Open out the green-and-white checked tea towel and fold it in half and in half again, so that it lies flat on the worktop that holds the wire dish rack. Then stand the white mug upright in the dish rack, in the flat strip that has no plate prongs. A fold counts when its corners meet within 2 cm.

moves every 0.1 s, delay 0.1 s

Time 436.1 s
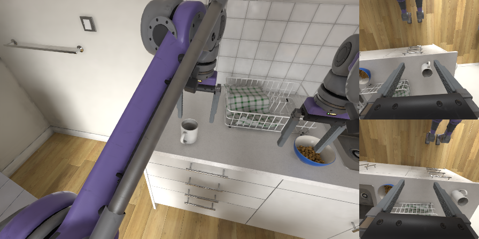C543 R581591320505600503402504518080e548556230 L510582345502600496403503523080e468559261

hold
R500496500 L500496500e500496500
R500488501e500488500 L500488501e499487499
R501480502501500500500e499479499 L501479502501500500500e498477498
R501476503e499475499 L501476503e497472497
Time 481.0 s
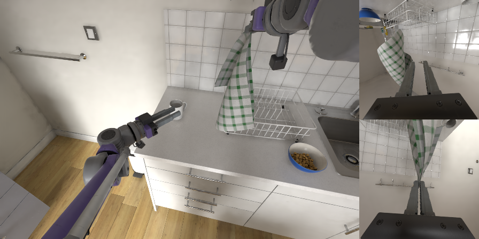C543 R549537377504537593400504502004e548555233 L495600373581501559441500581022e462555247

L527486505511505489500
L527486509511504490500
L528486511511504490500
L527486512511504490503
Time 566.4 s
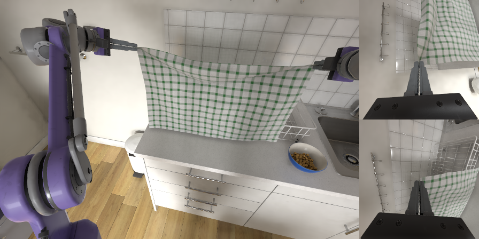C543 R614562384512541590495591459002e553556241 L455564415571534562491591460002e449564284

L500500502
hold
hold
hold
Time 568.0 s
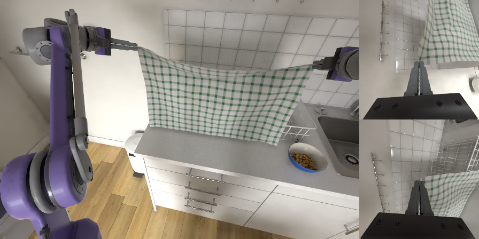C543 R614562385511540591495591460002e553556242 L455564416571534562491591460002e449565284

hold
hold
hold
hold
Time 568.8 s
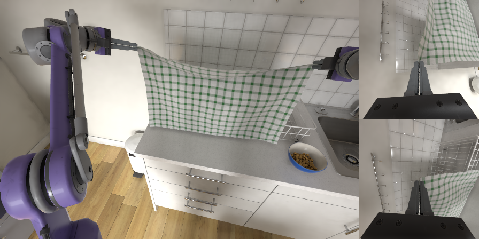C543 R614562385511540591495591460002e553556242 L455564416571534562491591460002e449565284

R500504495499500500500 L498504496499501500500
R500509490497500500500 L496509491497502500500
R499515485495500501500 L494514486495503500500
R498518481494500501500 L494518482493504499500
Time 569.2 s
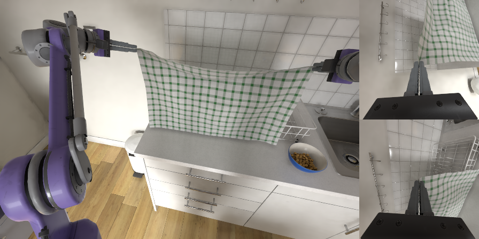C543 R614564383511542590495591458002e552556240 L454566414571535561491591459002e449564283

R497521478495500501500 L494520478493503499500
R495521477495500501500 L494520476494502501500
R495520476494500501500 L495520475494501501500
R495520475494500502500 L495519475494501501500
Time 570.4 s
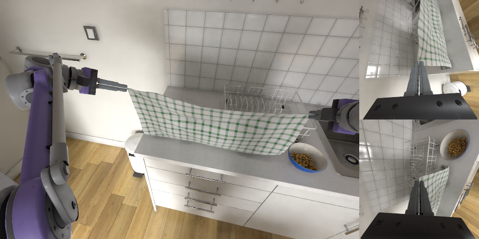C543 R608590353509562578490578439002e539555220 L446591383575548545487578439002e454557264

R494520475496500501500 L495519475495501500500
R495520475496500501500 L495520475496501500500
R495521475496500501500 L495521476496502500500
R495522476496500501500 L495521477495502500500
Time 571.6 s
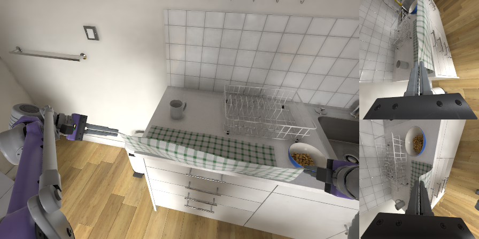C543 R601618321506574566487567427002e524561205 L440617351579553532485566426002e459555255

R496523477496500500500 L495522478496501501500
R496523477496500501500 L495523478496501500500
R495524478496500501500 L495524479496501500500
R495525480496500501500 L496524480496501500500
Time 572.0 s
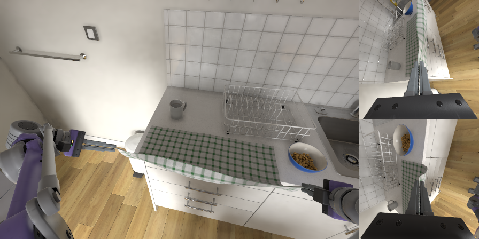C543 R600628311506578563487563423002e518563202 L438627342579555528484562423002e459555254

R495526481497500501500 L497525482497501500500
R495526483497500501500 L497525483497501500500
R496526484 L497526484
R497527485498500500500 L496528486498500500500
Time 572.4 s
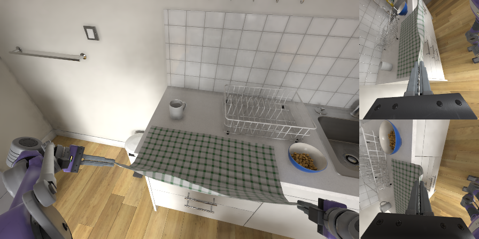C543 R598638304505580560486560421002e514565201 L437636334579555525484559421002e457555256

R497528486 L497529486
R497528488498500500500 L497529487498501501500
R497526490 L497527489498501501500
R498523492 L497523491
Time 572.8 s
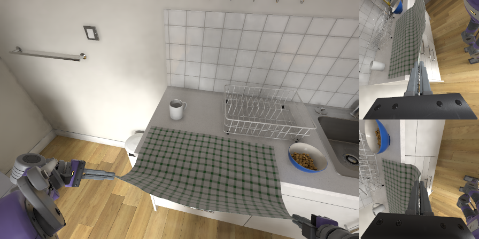C543 R596651297505581558486558420002e513565203 L436650327580556523483557420002e452556260

R499518494499500501500 L498517494499500500500
R500512495 L498512496
R500506497499500500500 L499507498
R500502499
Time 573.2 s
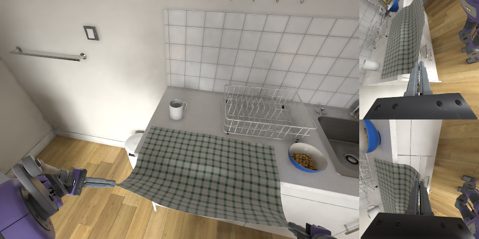C543 R596659294504582557486557419002e515563206 L435658324580556522483556419002e448558264

hold
hold
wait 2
R499493501 L500493501
R499486501 L500486502
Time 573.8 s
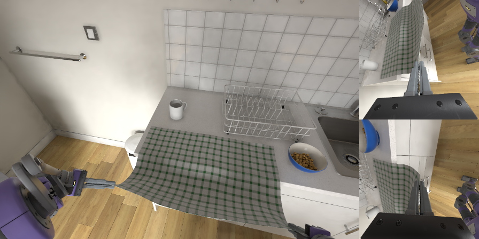C543 R596660294505582557486557419002e515563206 L435658324580556522483556419002e447558264

R500479502501500500500 L500479502501500500500
R500473503502500500500 L499473503502500500500
R499469504502500500500 L499468504502500500500
R498468505502500499500 L499466505502500499500
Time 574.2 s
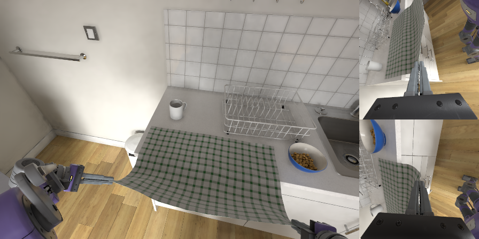C543 R595651295505582557486558419002e510567202 L434650325579556523483557420002e453556259

R499467506503500499500 L500466505502499499500
R501466507 L500467504503499500500
R502465507502500500500 L501467504
R501465506502500500500 L502467505502500499500
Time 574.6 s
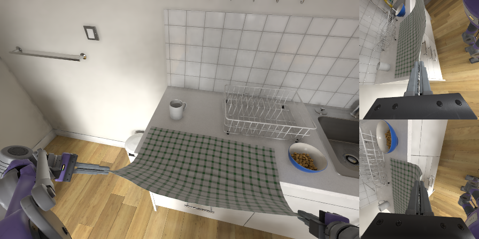C543 R595636297506580560486560421002e507570198 L434635327579555525483560422002e460555253

R500465506503500499500 L502466507503500499500
R501465507504500499500 L501466507504499499500
R502465507504500500500 L500465508504499499500
R502464507504500500500 L500464509504499499500
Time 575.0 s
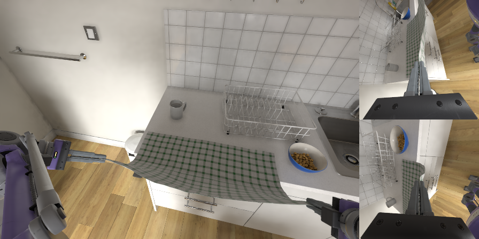C543 R595623299506578562487563423002e506571197 L435623329579554527484562424002e465555248

R502464509505499499500 L501464509504500500500
R502464510505499499500 L502465509505500500500
R502465510504500499500 L503466509505499499500
R502466509504500499500 L503466509504499499500
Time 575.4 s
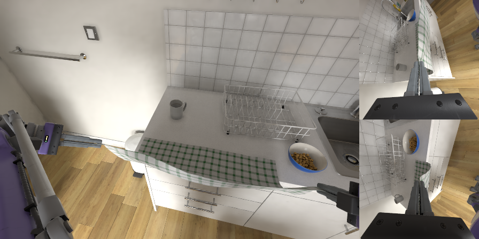C543 R596605303506573568488568428002e507570199 L435605334579552532484568428002e467555246

R502467509505500499500 L503468509504499499500
R502469510505500499500 L502469510505499499500
R502471511504500499500 L502470510505499500500
R503472512504500499500 L503472510504499500500
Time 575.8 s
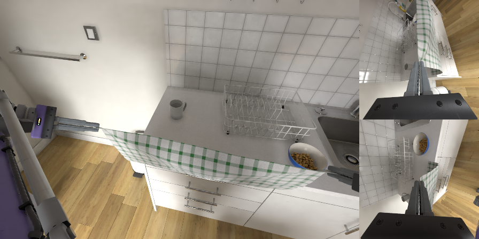C543 R597593307507570571489572431002e509568200 L436593337579550535486571431002e468555245

R504472513504500499500 L503472511504499499500
R504471514504500499500 L503471513504499499500
R503472515504500499500 L502473513504499500500
R502474515504500499500 L502475514504499500500
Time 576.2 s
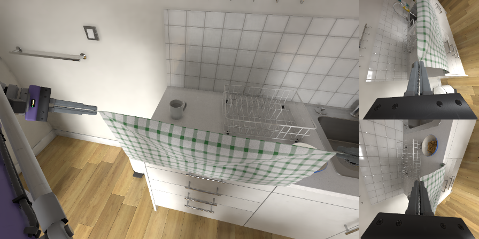C543 R598579313508565575490576436002e514565203 L437579343579548539486576436002e467555246

R503478514505500499500 L503478514504500499500
R503483514505500499500 L503483514504500499500
R503489514 L503489514504499499500
R502494514503500500500 L503494514503499500500
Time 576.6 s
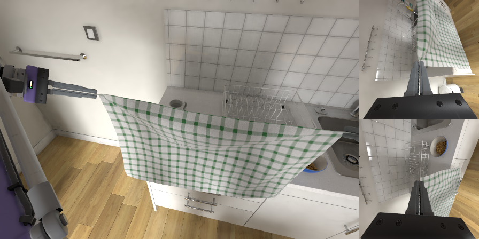C543 R599569319509560579491580440002e518562205 L438570349579545542487579440002e464555248

R503499513 L503499514502499500500
R503503513 L503503514
R503506514 L503506515
R503507514 L504507515
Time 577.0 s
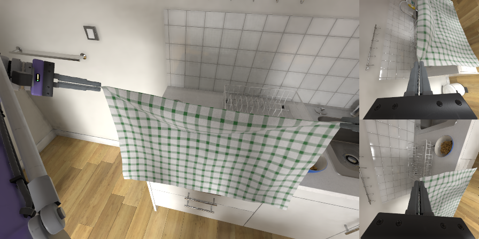C543 R600568325509558581491581442002e522561206 L440569355578544544488581442002e462555250

R503508514 L503508514
R503509514 L503509514
R503509514 L503510514
R503508515 L503509514
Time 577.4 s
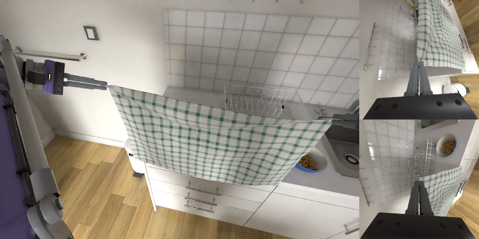C543 R602572331509558581491581442002e526559207 L441573361578544544488581442002e460555253

R503508514 L503508514501500500500
R504508513 L503508514
R503507514 L503507514
R503507514 L503507514
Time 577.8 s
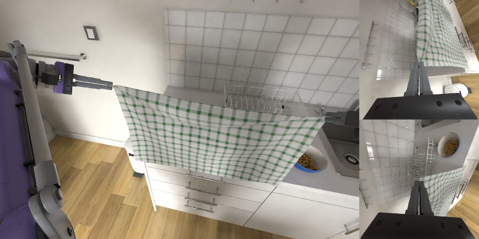C543 R603576337509558581491581442002e530558210 L442576367578543545488581443002e458555256

R503508513 L503508514
R503509513 L503509514
R504510513 L503510514
R504511514 L503511514
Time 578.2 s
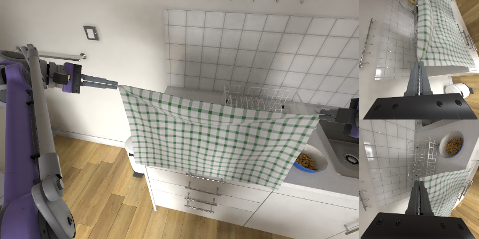C543 R604579342509558581491581442002e533557212 L444579373578543545488581443002e456556259

R504512515 L503512515
R504513515 L503513516
R504514515 L503514515
R504515516 L503515515
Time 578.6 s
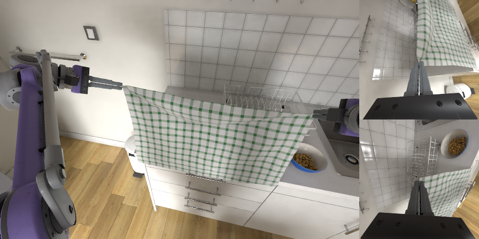C543 R606584349509558581491581442002e537556216 L445585380578543545488581443002e454557264

R504516516 L504516516
R504517517 L504517517
R503517515 L503516516
R503515513 L503514514
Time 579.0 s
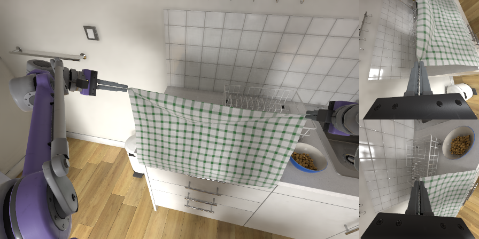C543 R608591357509558581491581442002e540555221 L447592387578543545488581443002e452558268

R502511510 L502511510
R501507507 L501508506
R500503503 L500504503
R500501501
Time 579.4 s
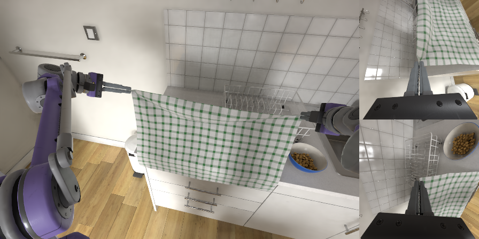C543 R608596361509558581491581442002e543555225 L448597392578543545488581443002e451559272

L500500500
hold
hold
hold
